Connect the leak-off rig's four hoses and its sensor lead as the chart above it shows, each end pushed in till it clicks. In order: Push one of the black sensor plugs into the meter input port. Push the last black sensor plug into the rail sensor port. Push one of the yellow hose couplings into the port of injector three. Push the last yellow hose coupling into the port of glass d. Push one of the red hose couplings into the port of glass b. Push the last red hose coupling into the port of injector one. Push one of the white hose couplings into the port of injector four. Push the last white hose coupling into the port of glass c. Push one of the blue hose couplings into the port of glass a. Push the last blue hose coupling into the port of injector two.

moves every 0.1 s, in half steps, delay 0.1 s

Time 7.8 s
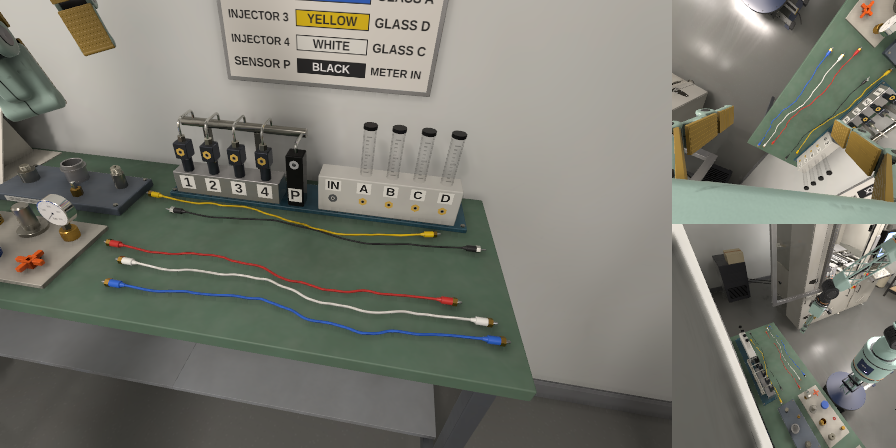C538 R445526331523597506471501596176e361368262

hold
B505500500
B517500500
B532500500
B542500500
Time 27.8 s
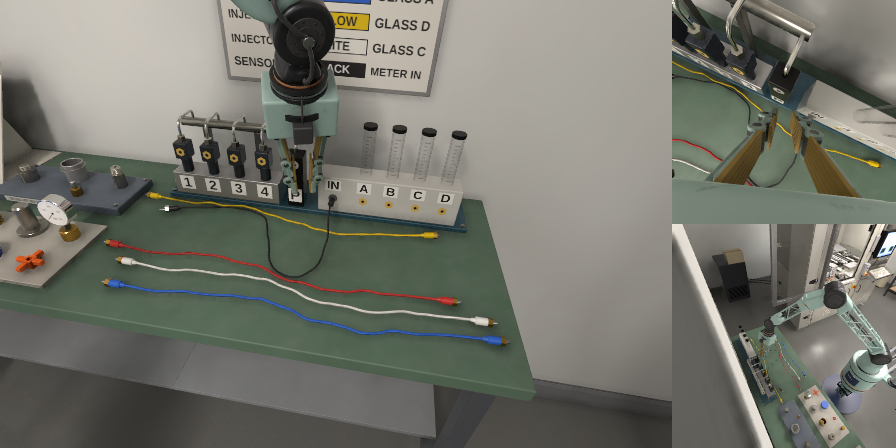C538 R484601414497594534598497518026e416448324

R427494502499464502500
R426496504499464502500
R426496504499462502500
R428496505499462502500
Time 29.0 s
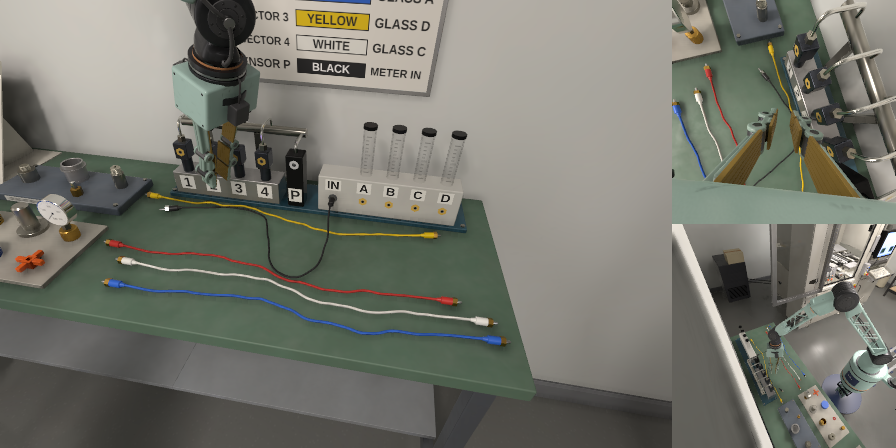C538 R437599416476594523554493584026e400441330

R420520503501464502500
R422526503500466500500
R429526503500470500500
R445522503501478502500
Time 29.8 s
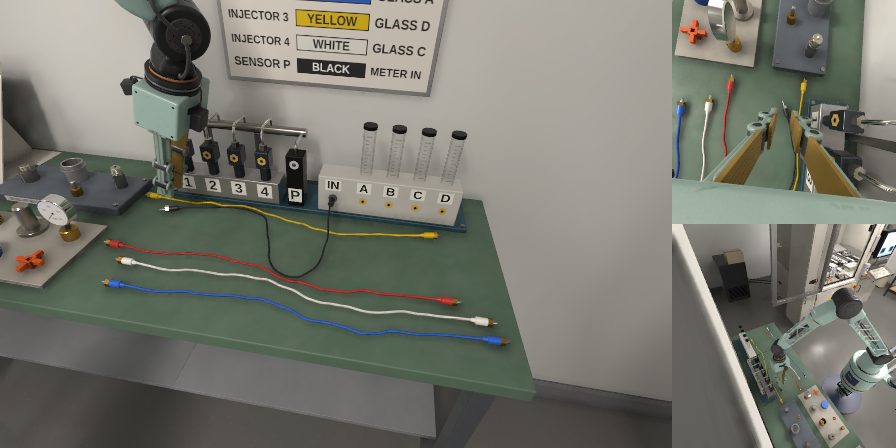C538 R412606417469594514518492598026e392442338

hold
R500500500
R498504501502494499500
R496510501505486495500
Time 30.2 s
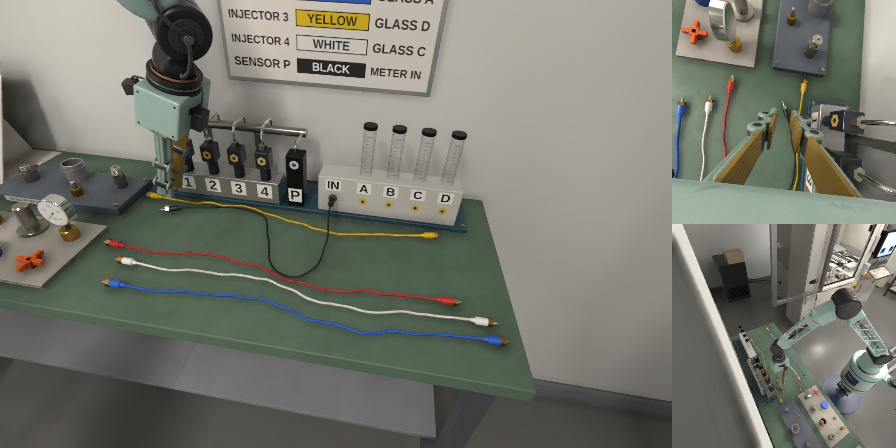C538 R412606417468594513518492598026e392443338

R495516503506478493500
R493520504508474492500
R492522506510470493500
R493522504512470493500
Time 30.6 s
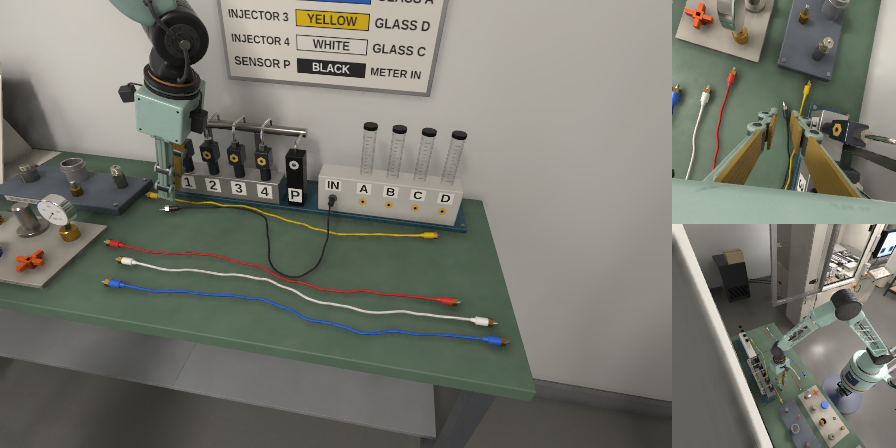C538 R411609418470594513504487599026e391443340

R495526505512472493500
R493530504510474493500
R494534507507484496500
R495536509504494499500
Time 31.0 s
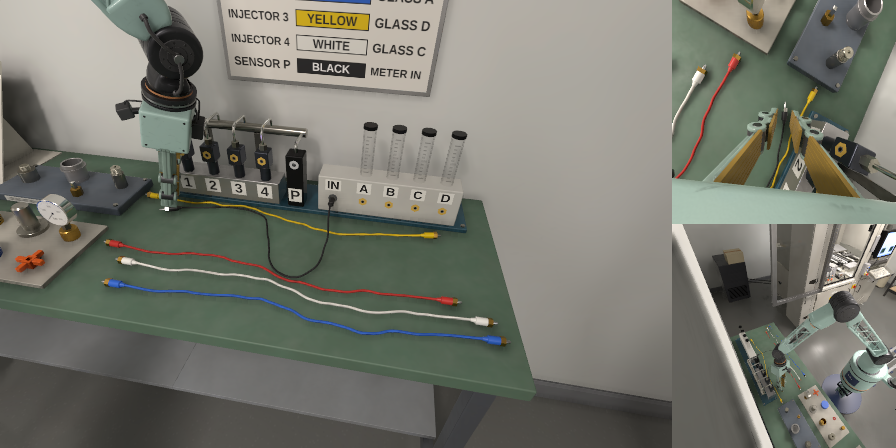C538 R410615419472595515482480596026e391445342

R500532508502498499500
R498524506
R499510502
hold
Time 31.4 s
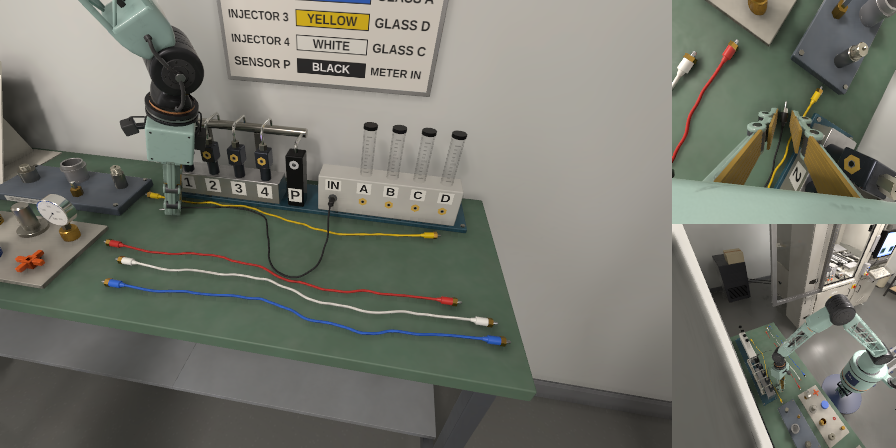C538 R409621421472595515478478595026e393449346

R499506502
hold
R499506502500500500474
hold
hold
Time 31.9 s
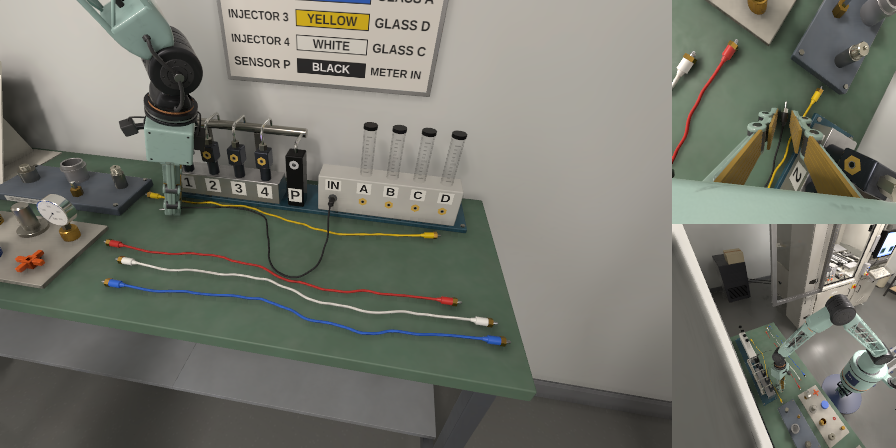C538 R409622421472595515478478595026e392449346

hold
hold
hold
R500500500
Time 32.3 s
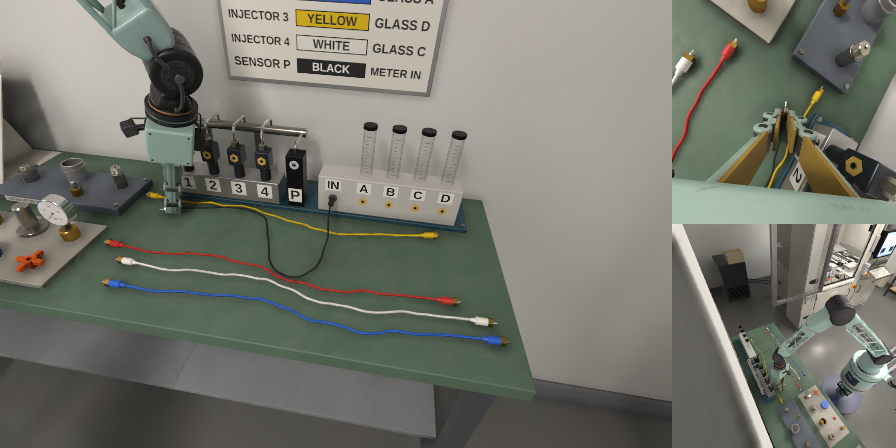C538 R409622421472595515478478595012e392449346

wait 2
R499480496498508499500
R503456490498516499500
R512440480498526499500
R524442473496532501500
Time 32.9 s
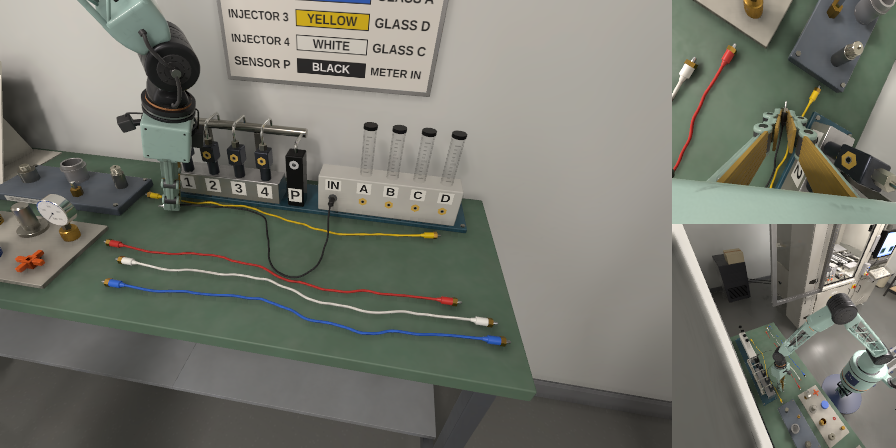C538 R409618420473595517484479596012e391446343

R531448471493536502500
R533450470494536500500
R533454470494536500500
R535454470494536500500
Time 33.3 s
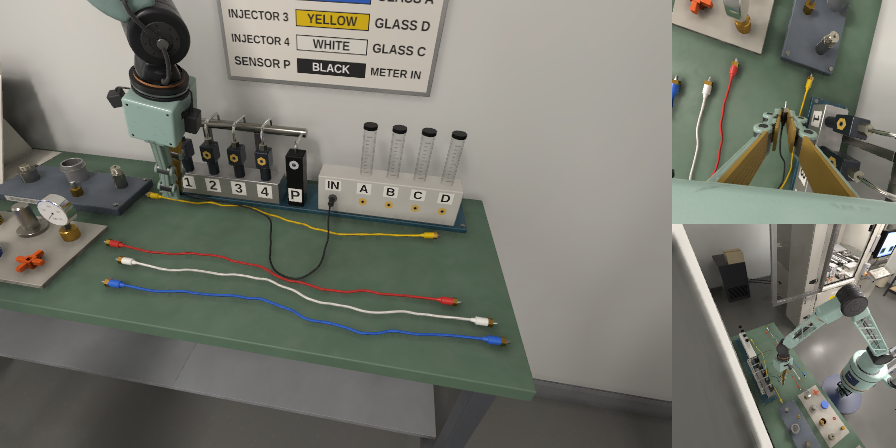C538 R415606414478595520509481598012e389437333

R537454471494536500500
R535456472494536500500
R537458473496536501500
R542464476496536501500
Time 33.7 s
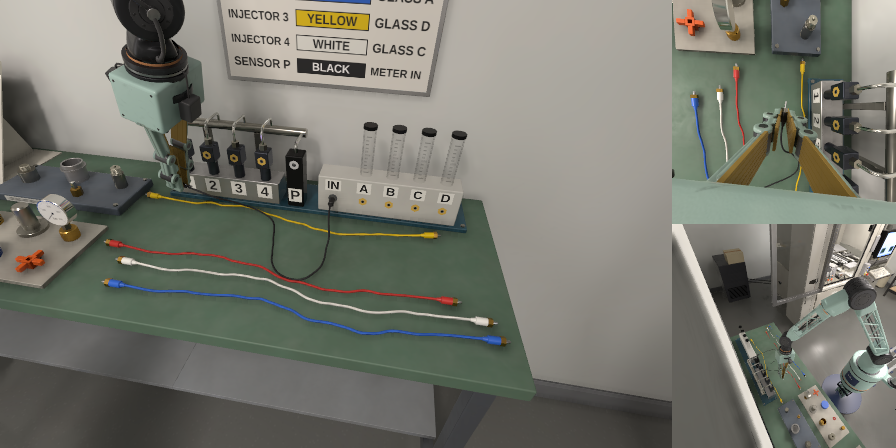C538 R422597408483596523535484592012e387430324

R545472479496536501500
R546478484494536500500
R551484487494536500500
R555488490496536501500
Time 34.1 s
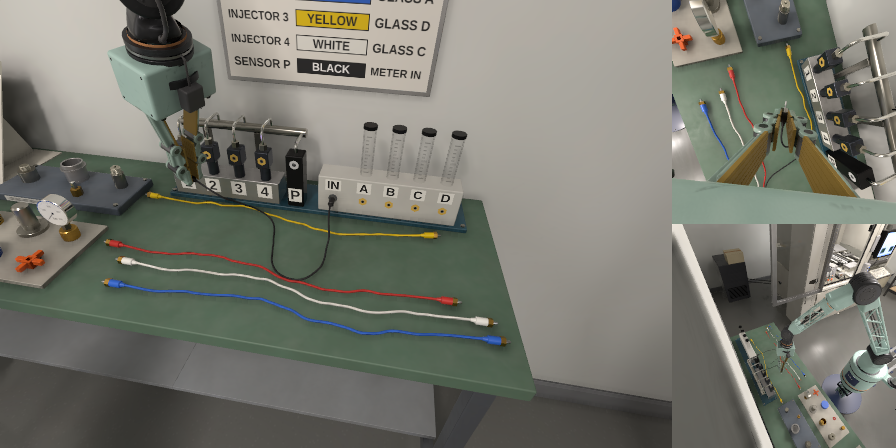C538 R432590403488596524559487580012e387427317

R555494495496538501500
R559500496498538501500
R561504498498538501500
R561504498498536501500
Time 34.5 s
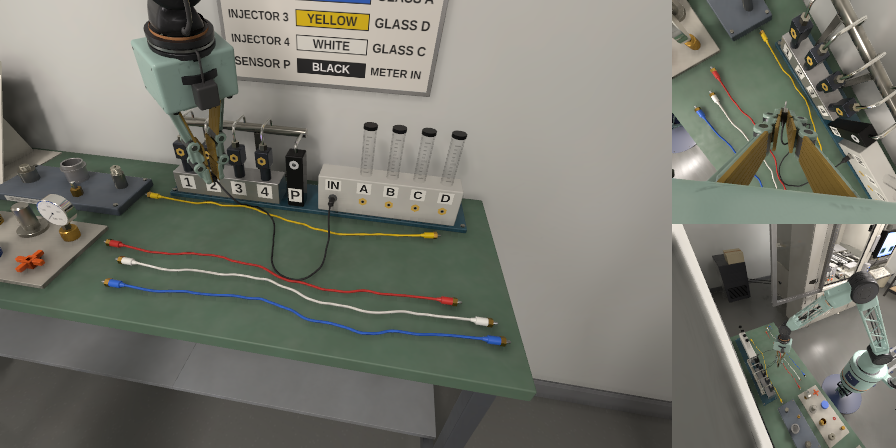C538 R443588402492597524579491561012e391428316

R561502498498536501500
R563502497498538501500
R561504496498538501500
R561504498498536499500
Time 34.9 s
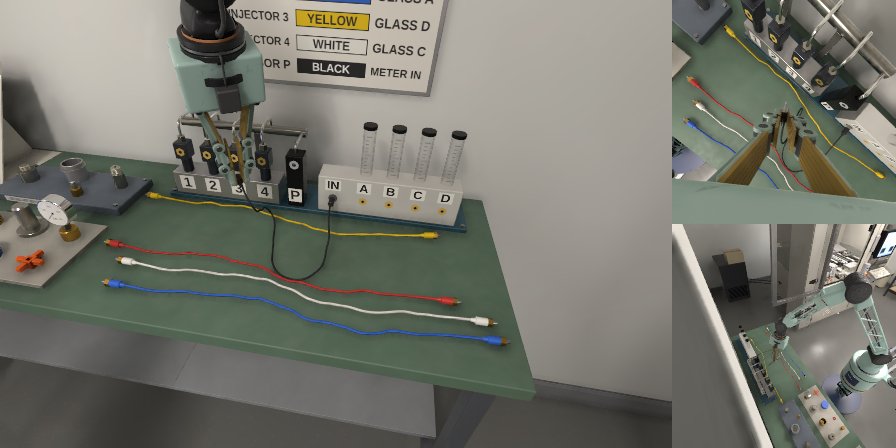C538 R457589401496597523592495538012e397431317

R561504498500536500500
R560504502499538502500
R553506511499536502500
R546506523499534502500
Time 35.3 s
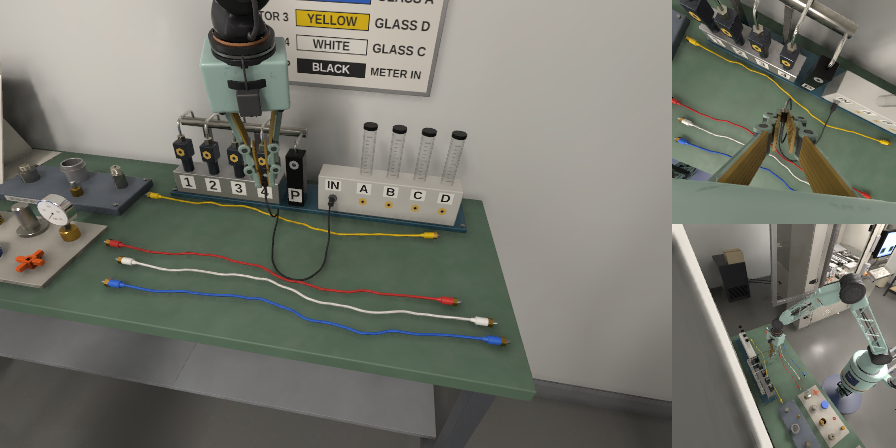C538 R469590401499597523599498512012e403435317

R532510540500534500500
R520514555500530500500
R510510555501518498500
R505504541502508499500
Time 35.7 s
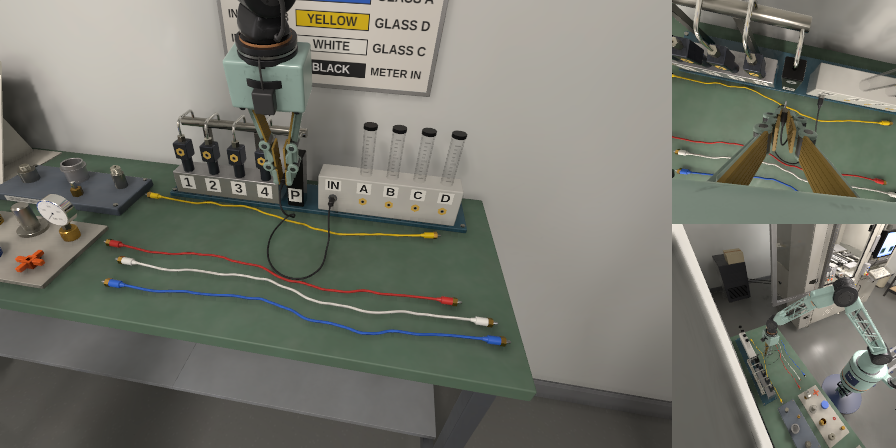C538 R477592408502598521599501487012e406441323

R502500521
hold
R500500500502500499500
hold
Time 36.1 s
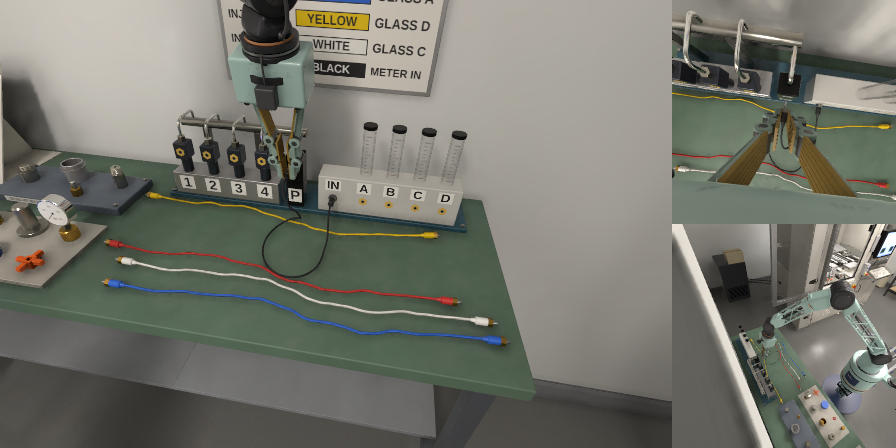C538 R478592414503598522599500484012e407443326

hold
R501498504496500501500
R502498509
R501500511496500501500
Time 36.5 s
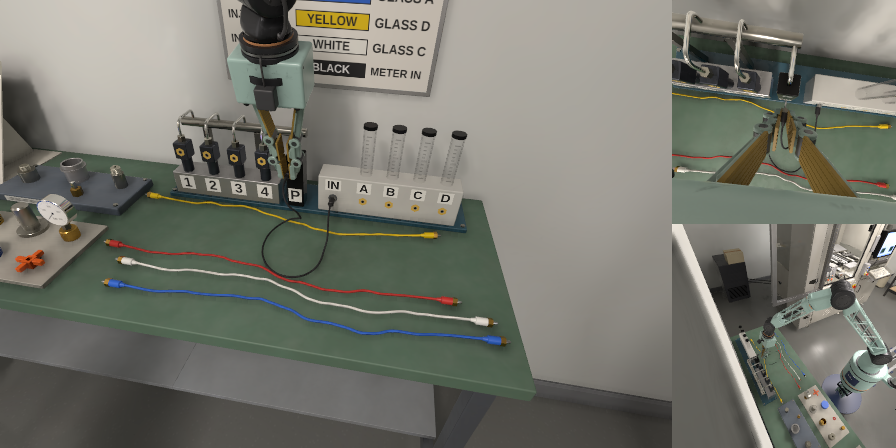C538 R478592414504598522599500484012e407443326

R501500511
R503500513
R503500518
R503500519
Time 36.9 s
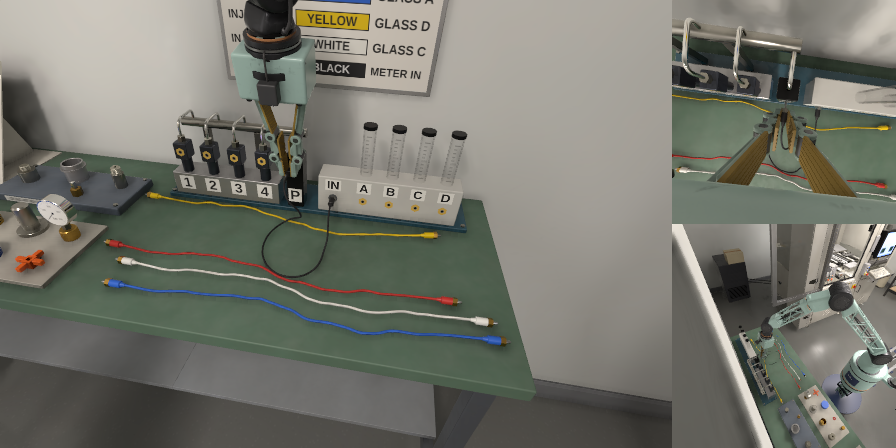C538 R478592417503598520599500484012e407445329

R503500519
R502500517
R502500517
R503500518
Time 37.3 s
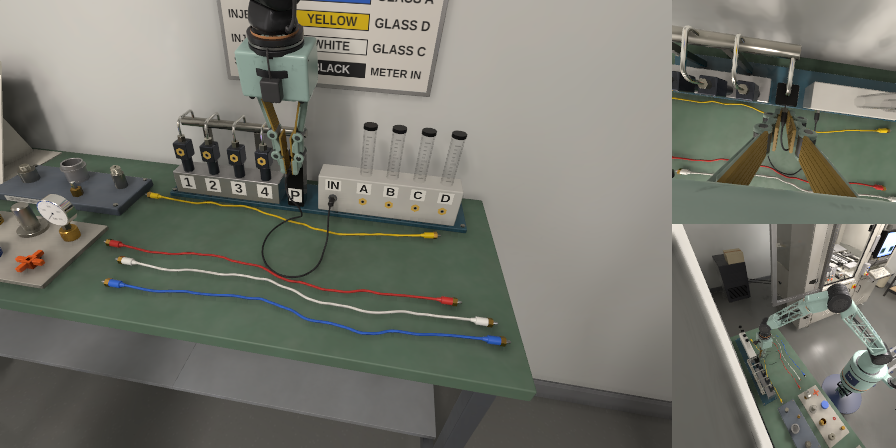C538 R479592419503598518599500484012e408447331

R503500518
hold
R501500511
R501500504
